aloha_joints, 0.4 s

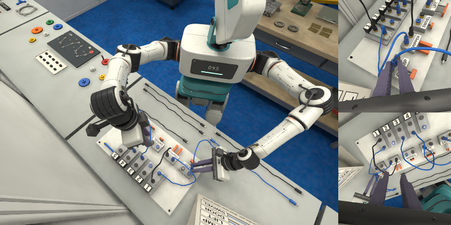R joints 122 20 -99 38 -59 115 89, 544 -205 1206, -9 20 -98, -90 -44 0, 28. L joints 113 21 -133 82 -19 35 111, 555 -7 956, 11 -65 -76, -99 -11 -5, 15. Torso joints 352. Base. Camera 737 -93 1767, -48 -9 -87, -19 98 0
[1.981, 0.372, -2.314, 1.440, -0.328, 0.604, 1.946, 0.11, 2.122, 0.344, -1.733, 0.657, -1.027, 2.007, 1.555, 0.22, 0.352, 0.000, 0.000, 0.000]

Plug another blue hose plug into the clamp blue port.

[1.942, 0.319, -2.327, 1.363, -0.321, 0.597, 2.024, 0.00, 2.122, 0.342, -1.733, 0.655, -1.027, 2.009, 1.554, 0.22, 0.351, 0.000, 0.000, 0.000]
